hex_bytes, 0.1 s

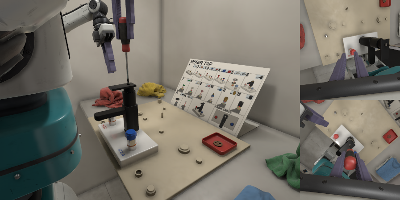R -79 -10 535, -1 100 -1, 92 0 -39, 29. L -166 121 675, 18 94 -28, 50 -33 -80, 24. Base. Camera 382, -1 36 93, 100 2 0

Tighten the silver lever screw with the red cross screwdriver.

800800800801803848FF5800800800800800800CF7800800800
